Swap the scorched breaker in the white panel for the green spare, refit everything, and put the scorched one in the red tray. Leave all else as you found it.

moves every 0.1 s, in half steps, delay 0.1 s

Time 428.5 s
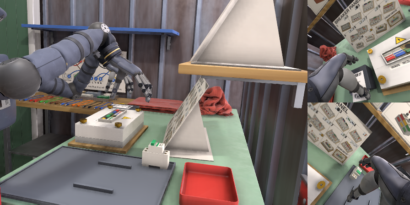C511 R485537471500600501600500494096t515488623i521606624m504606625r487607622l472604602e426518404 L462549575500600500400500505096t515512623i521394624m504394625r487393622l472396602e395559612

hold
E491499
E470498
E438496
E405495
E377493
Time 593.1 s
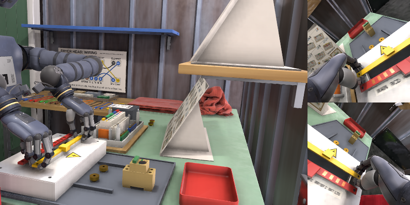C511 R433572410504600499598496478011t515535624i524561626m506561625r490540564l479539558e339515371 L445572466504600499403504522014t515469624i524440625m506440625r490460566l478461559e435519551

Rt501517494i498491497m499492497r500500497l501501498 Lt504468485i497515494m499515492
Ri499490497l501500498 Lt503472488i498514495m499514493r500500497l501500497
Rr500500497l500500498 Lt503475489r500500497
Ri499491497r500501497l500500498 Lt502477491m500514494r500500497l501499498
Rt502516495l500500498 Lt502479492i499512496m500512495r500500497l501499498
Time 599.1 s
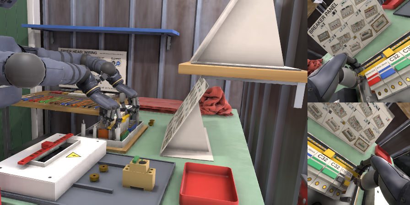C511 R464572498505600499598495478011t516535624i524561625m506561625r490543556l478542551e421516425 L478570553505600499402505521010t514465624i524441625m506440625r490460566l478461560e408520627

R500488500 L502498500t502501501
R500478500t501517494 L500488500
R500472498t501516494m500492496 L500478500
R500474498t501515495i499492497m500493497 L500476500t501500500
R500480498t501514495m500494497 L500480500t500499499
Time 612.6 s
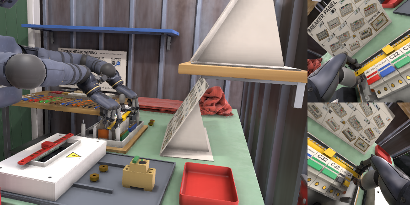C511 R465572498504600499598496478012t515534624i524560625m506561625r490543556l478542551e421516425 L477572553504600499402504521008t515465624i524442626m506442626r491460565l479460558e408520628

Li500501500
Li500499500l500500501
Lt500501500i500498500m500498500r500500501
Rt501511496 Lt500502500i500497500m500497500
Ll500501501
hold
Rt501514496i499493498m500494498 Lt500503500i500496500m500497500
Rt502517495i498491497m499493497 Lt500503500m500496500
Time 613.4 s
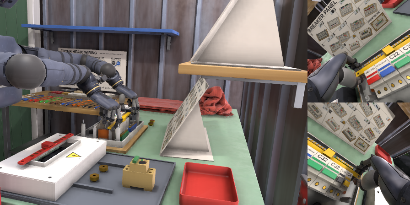C511 R465572498504600499598496478011t515534624i524560625m506561625r490543556l478542551e421516425 L477572553504600499402504521014t515468624i524439626m506439626r491460566l479461560e408520628

Rt502518494 Lt500503500m500497500
Rt502517494
Rt502515495 Lt500503500i500497500m500497500
Rt501514495i499492497m500494497 L498498500t500503500
Rt501514496m500494498 L500498498t500503500i500497500m500497500
Rt501513496 L500496498
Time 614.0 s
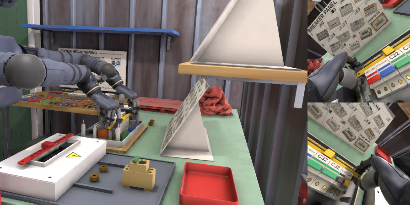C511 R465572498504600499598496479011t515534624i523560625m506560625r490543556l478542551e421516425 L477572553504600499402504521024t515472624i524434626m507434626r491460566l479461560e408520628

Rt501514495
hold
L500498502
hold
hold
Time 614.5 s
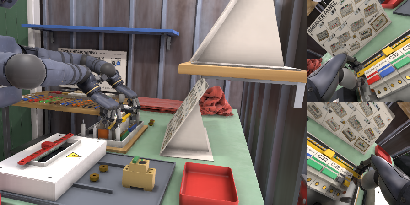C511 R465572498504600499598496478011t515534624i523560625m506560625r490543556l478542551e421516425 L477571553504600499402504521026t515474624i524433626m507432626r491460566l479461560e407520628

hold
Rt501515495m500494497 L500502500
hold
L498502500
Lt500495500i500505500m500505500
Rt501517494i499491497m500493497 Lt500494500i500506500m500506500
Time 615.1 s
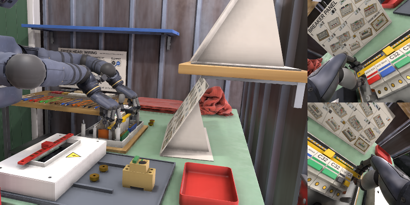C511 R465572498504600499598496478011t515534624i523560625m506560625r490543556l478542551e421516425 L477572554504600499402504521025t515473624i524433626m507433626r491460566l479461560e407520628

Lt500494500i500506500m500506500
Lt500495500i500505500m500505500
Lt501491498i499505499m500505498r500500499l500500499
Lt502482493i498509496m499509495r500500497l500500497
Lt502479492i498510496m499510495l501500497
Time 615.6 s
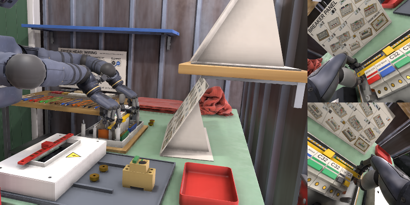C511 R465572498504600499598496478011t515534624i524560625m506560625r490543556l478542551e421516425 L477572554504600499402504521012t515466624i523440625m507440625r491460565l479461559e407520628

Lt501484494i499508497m499507497r500500497
Lt502483494i499509497m500508497r500500497l501499497
Rt501516495m499494498 Lt502482493m500509496
Lr499500497
Lt502483494r499500497l500500498
hold
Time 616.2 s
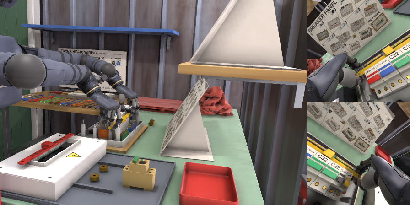C511 R465572498504600499598496478011t515534624i524560625m506561625r490543556l478542551e421516425 L477572554504600499402504521011t515466624i524440625m507440625r490460559l479460554e407520628

Rt502515495i498492497 Lm499508496r500499498l500500498
Rt501514496
Rt501513496i499493498m500495498
R500502500 L500502500t501484494i499508497m499508497r500499499l500499499
R498504500 L500504500
R498506500 L500506500
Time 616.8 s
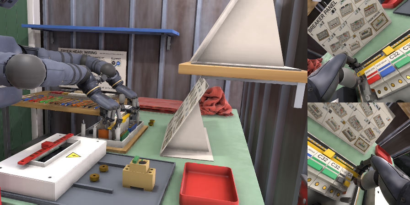C511 R465572498504600499598496478011t515534624i524560625m506561625r490543556l478542551e421516425 L477572554504600499402504521011t515466624i524440625m506440625r490459557l478459552e407520628

R500508500t501512496 L500506500t502483493i498509497r500499499l500499499
R500508500t501511497 L500508500t502482493m499509496
R500508500i499493498m500496498 Lt502481493i498510497r499498499
Lt502478492i499511496m499511495
Lt503477491i498512496m500511495
hold
R500504500 L498504500t503478491i498511496
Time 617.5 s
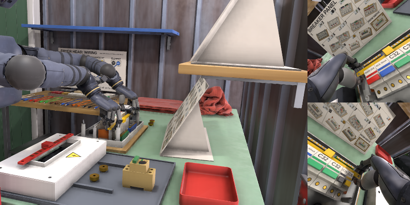C511 R465573498505600499598495478011t515534624i524560625m506561625r490543556l478542551e421517425 L477573553505600499402505521010t515465623i523440625m506440625r490457556l478458551e407521628

R500500500 L498500500
R500496500 L500496500t502479492m499510496
R498496500
R498494500 L498494500t502480493i499510497m499509496
L498494500t502481493
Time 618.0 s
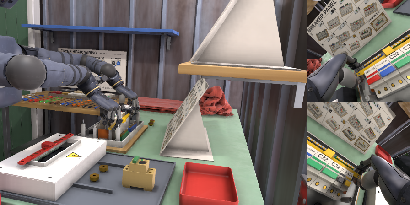C511 R465572498504600499598496478012t515534624i524561625m506561625r490543556l478542551e421517425 L477572554504600499402504521011t515465624i524440625m506440625r490457556l478458551e407521628

Rt501510497m500496499 Lt502483494i499509497
Rt501509497i498494498 Lt502484494m500508496
Lt501485495i498508497m500507497
Rt501508498 Lt501486495
Rm500497499
L498494498
Rt501509497 Lt501485495
Rt501508497i500495498 Lt502483494i499509497m500508497
Rt501507498 Lt502482494i499510497m500509497
Rt501508498 L498494500m499509496
R498496498t501511497i499493498m500495498 L498494498m499509496
R498498498t502513496i498492498 Lt501484495i499509497m499508497
R498500498m499494498 L498498498t501486495i499508497m500507497e500490502
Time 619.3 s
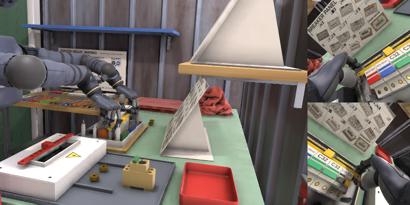C511 R465572498504600499598496478012t515534624i524561625m507561625r490543556l478542551e421517425 L477572553504600499402504521011t515466624i524440625m506440625r490457556l478458551e408520628

R498502498t501507498i499496499m500497499e502494502 Lt501493498i499504499m500504499e502492498
Rt500499500i501500500m500501500 Lt500499500i499500500m500500499
Rt500498500i501502500m500502500 Lt500501500i500498500m500499500
Rt500497500i500503500m500503500 Lt500502500i500497500m500497500
Rt500496500i500504500m500504500 L498500500t500503500i500496500m500496500
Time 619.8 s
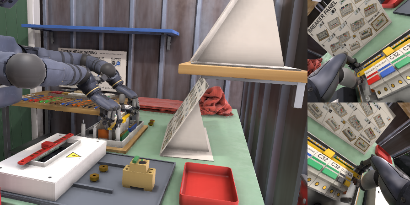C511 R465573498504600499598496478015t515532625i524562626m506562626r490543556l478542551e421516425 L477572553504600499402504521015t514468624i523438626m506438626r490457556l478458551e408519628

Rt500494500i500506500m500505500r500499502l500499501 Lt501505500i500495500m500495500r500501502l500501501
Ri500503500r500500504l501497503 Lr501503503l501502505
R500500502i500502500r500499504l501498505 Lr500501505l500501504
Rr501497504l501499503 Lt500502500r500501503l501502504
Rr500497504l500500502 Lt500501500r500499505l501501504
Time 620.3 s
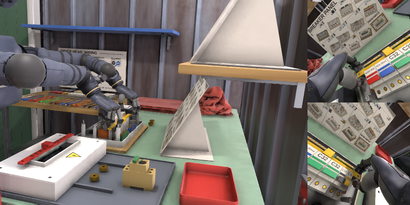C511 R465573498504600499598496478026t515526624i524567626m506568626r490542560l479539555e421516425 L477572553504600499402504521025t515473624i524433626m506433626r490459560l478460555e408520628

R500498500r500499504l500500502 Lr500501505l501501504
Rr500501504 Lr500501505l500499503
Rr500500502l501500502 Lr500500502l500500501
Rr500500502l501500502 Lr500500501l500500501
hold
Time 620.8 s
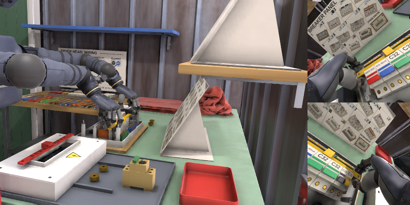C511 R465573498504600499598496478026t515526624i524567626m506568626r490540566l479539559e421516425 L477572553504600499402504521026t515473624i524433626m506433626r490460566l478461560e408520628

Rl500500502
hold
L500502500
hold
L500502500
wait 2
R500492500 L500492500
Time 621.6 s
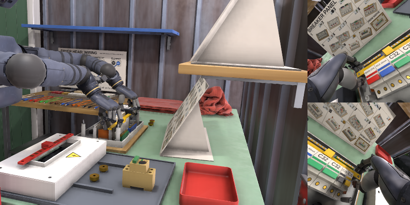C511 R465573498504600499598496478026t515526624i524567626m506568626r490540566l479539560e421516425 L477572553504600499402504521026t515473624i524433626m506433626r490460566l478461560e408520628

R500482498 L500482500
R498464494 L498464496
R491450486 L493450486
R482446467 L482446465
R473450444 L471450444
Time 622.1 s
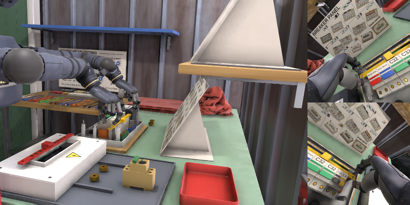C511 R463563495504600499598495478026t515526624i524567626m506568626r490540566l479539560e419511421 L476563550504600499402505521026t515473624i524433626m506433626r490460566l478461560e409517627

R461466420e457478420 L461464420
R454480407e445486409 L454480407
R450494399e432496406 L450492401e554488439
R450498399e422500406 L448498401e554490431
R450500401e415504411 L450500401e549494423
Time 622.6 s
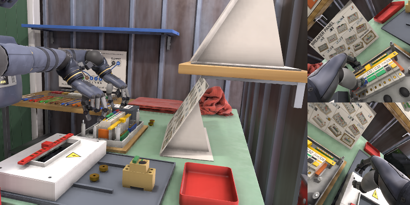C511 R451558470505600499598495478026t515526624i524567626m506568626r490540566l479539560e404509397 L464558526504600499402505521026t515473624i524433626m506433626r490460566l478461560e422514612

R450500401e405508416 L450500401e547494413
R450500399e393506424 L450500401
R450502399 L448500401
R450502401 L448502401
R450500401 L450500401500502500500
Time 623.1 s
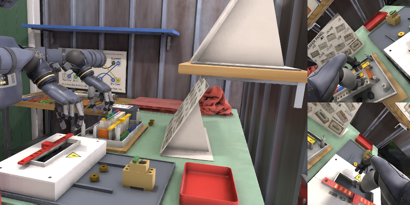C511 R438558444504600499598496478026t515526624i524567626m506568626r490540566l479539560e374511377 L451558500504600499402504521026t515473624i524433626m506433626r490460566l478461560e433513587

R450500399 L450500401e517494387
R450500401 L450500401e509490387
R452500405 L450500405
R457500410 L455502415
R466500432 L466500436
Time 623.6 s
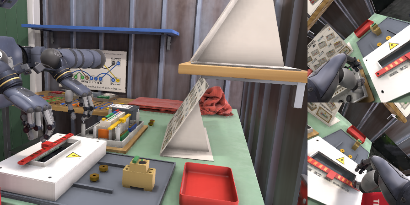C511 R426558418504600499598496479026t515526624i524567626m506568626r490540566l479539560e338515371 L438558474504600499403504522026t515473624i524433626m506433626r490460566l478461560e436512558

R477500457500502500500 L480500459
R491500481 L491500481
hold
hold
R500500500
